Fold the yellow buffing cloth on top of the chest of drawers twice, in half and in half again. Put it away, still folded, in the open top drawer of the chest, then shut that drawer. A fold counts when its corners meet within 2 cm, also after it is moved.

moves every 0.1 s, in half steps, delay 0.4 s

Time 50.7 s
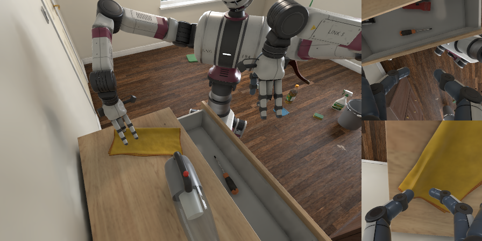C546 R432643380500600500556500417025t500477645i523602629m500521647r477602629e424558454 L559591366500600500489500599040t500530645i523399631m500472646r477399631e636550372

R498504500500516500500
R500500500
hold
R500502500
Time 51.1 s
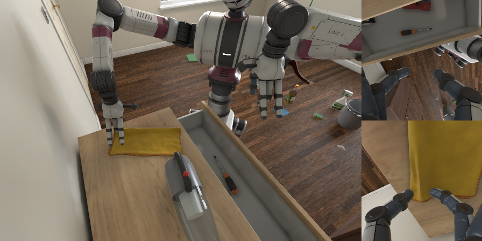C546 R431645382500600501506500400027t500477645i523603629m500522647r477603629e424557455 L559591366500600500489500599040t500530645i523399631m500472646r477399631e636550372

R494512500
R490522502
R492524502
R496520502
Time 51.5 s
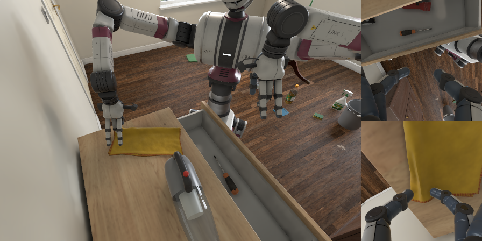C546 R431646383500600500503500400027t500477645i523603629m500522647r477603629e424557455 L559590366500600500489500599040t500530645i523399631m500472646r477399631e636551372

hold
hold
hold
R500500500500500502500t500505500m500495500
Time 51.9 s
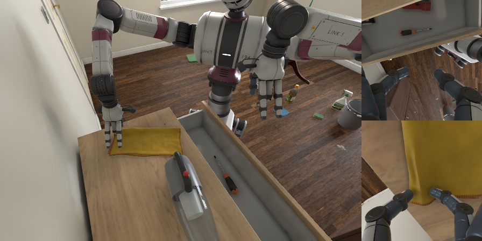C546 R429650383500600500503500400027t500477645i523603629m500522647r477603629e424558455 L559590366500600500489500599040t500530645i523399631m500472646r477399631e636551372

hold
Rt500505500m500494500
Rt500505500m500494500
Rt500505500m500494500
Rt500505500m500494500
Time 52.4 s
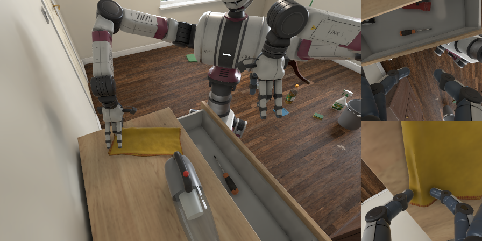C546 R429650383500600500503500400025t500478645i523603629m500521647r477603629e424558454 L559590366500600500489500599040t500530645i523399631m500472646r477399631e636551372

Rt500505500m500494500
Rt500505500m500494500
Rt500505500m500494500
Rt500505500m500494499
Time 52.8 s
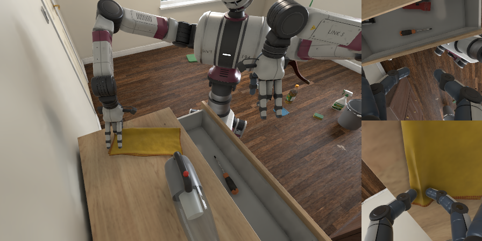C546 R429650383499600500503500400012t500484645i523603629m500514647r477603629e424558454 L559590366500600500489500599040t500530645i523399631m500472646r477399631e636551372

Rt500505500m500494499
Rt500506500m500493499
Rt500502499m500496498
Rt500513494i500497502m500481490r500497502
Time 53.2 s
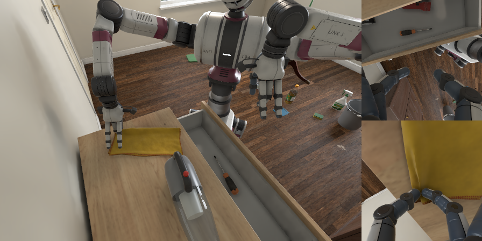C546 R429650383499600500503500400000t500489645i523603629m500507648r477603629e424558454 L559590366500600500489500599040t500530645i523399631m500472646r477399631e636551372

R500498502498500498500t500523487i500494505m500466478r500494505
R500498506t500530481i500494505m500456467r500494505
R500498510i500494505r500494505
R500498510i500494505r500494505
R502500508i500493505m500457468r500493505
R500500506t500529482i500493504r500493504
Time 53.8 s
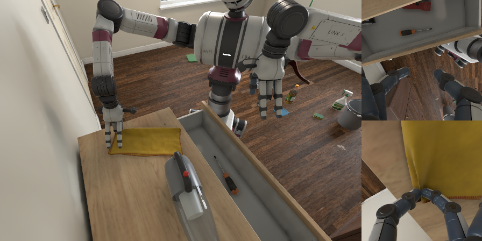C546 R429650383500600500503500400000t500490646i523600631m500507648r477600631e424558455 L559591366500600500489500599040t500530645i523399631m500472646r477399631e636551372

R500500504i500493504r500493504
Ri500493504r500493504
Ri500493504r500493504
Ri500493504r500493504
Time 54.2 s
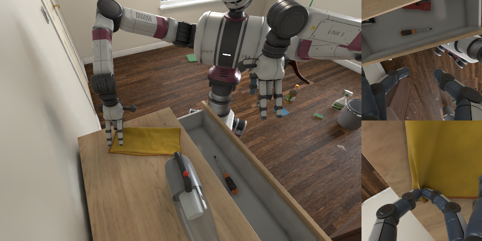C546 R429650385500600499503499400000t500491645i523593637m500506648r477593637e423558457 L559590366500600500489500599040t500530645i523399631m500472646r477399631e636551372

Ri500494503r500494503
hold
R500500502t500520488i500503498m500468478r500503498
R500498504t500499496i500514492m500495493r500514492
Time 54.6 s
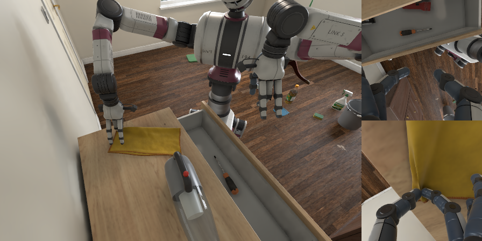C546 R429650385500600499503499400000t500491646i523584642m500506648r477584642e423558457 L559590366500600500489500599040t500530645i523399631m500472646r477399631e636551372

R500496506t500482499i500520488m500518498r500520488
R500494506t500479500i500514491m500523499r500514491
R500490504t500481501i500511491m500522502r500511491
R500486504500498500500t500490501m500510501
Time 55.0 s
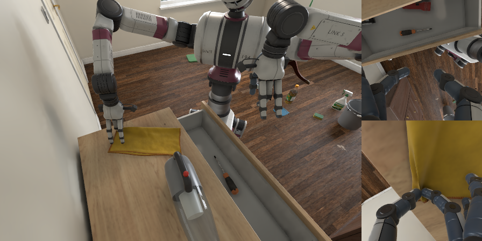C546 R429650385500600500503500400000t500491645i523581644m500506648r477581644e423558458 L559590366500600500489500599040t500530645i523399631m500472646r477399631e636551372

R500474502500484500500t500496500
R504462500500468500500t500499500
R516460489500452500500e502494498
R533466475502436500500e507496484
